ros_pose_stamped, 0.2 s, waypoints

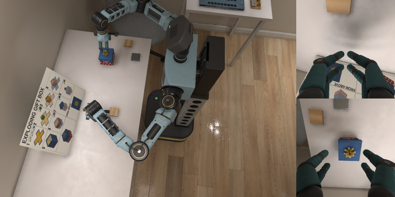R 499 -152 954, 1 0 -100, -8 100 0, 81, tips 18 -48 131, 19 49 131, -19 48 131, -19 -48 131. L 514 269 872, 30 -19 -94, -7 97 -22, 6, tips 19 11 131, 19 -11 131, -19 -12 131, -19 11 131. Base. Camera 160 630 2118, 3 -37 -93, -99 -13 2
right_pose: {position: {x: 0.4988, y: -0.1515, z: 0.9538}, orientation: {x: -0.038, y: 0.999, z: 0.000, w: 0.004}}
right_gripper: {position: 0.0808}
right_thumb: {thumb_x: 0.0183, thumb_y: -0.0481, thumb_z: 0.1311}
right_index: {index_x: 0.0186, index_y: 0.0489, index_z: 0.1307}
right_middle: {middle_x: -0.0186, middle_y: 0.0480, middle_z: 0.1310}
right_ring: {ring_x: -0.0186, ring_y: -0.0480, ring_z: 0.1310}
left_pose: {position: {x: 0.5141, y: 0.2688, z: 0.8719}, orientation: {x: -0.050, y: 0.982, z: -0.103, w: 0.147}}
left_gripper: {position: 0.0058}
left_thumb: {thumb_x: 0.0188, thumb_y: 0.0111, thumb_z: 0.1310}
left_index: {index_x: 0.0186, index_y: -0.0109, index_z: 0.1312}
left_middle: {middle_x: -0.0186, middle_y: -0.0115, middle_z: 0.1309}
left_ring: {ring_x: -0.0186, ring_y: 0.0112, ring_z: 0.1310}
base: {forward: 0.0000, left: 0.0000, turn_left: 0.000}

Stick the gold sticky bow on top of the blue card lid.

right_pose: {position: {x: 0.4828, y: -0.1760, z: 0.9664}, orientation: {x: -0.038, y: 0.999, z: -0.001, w: 0.001}}
right_thumb: {thumb_x: 0.0183, thumb_y: -0.0476, thumb_z: 0.1310}
right_index: {index_x: 0.0186, index_y: 0.0493, index_z: 0.1310}
right_middle: {middle_x: -0.0186, middle_y: 0.0484, middle_z: 0.1309}
right_ring: {ring_x: -0.0186, ring_y: -0.0484, ring_z: 0.1309}
left_pose: {position: {x: 0.5140, y: 0.2686, z: 0.8720}, orientation: {x: -0.050, y: 0.983, z: -0.103, w: 0.147}}
left_gripper: {position: 0.0060}
left_thumb: {thumb_x: 0.0188, thumb_y: 0.0113, thumb_z: 0.1310}
left_index: {index_x: 0.0186, index_y: -0.0105, index_z: 0.1313}
left_middle: {middle_x: -0.0186, middle_y: -0.0109, middle_z: 0.1313}
left_ring: {ring_x: -0.0186, ring_y: 0.0110, ring_z: 0.1313}
base: {forward: 0.0000, left: -0.0002, turn_left: 0.000}
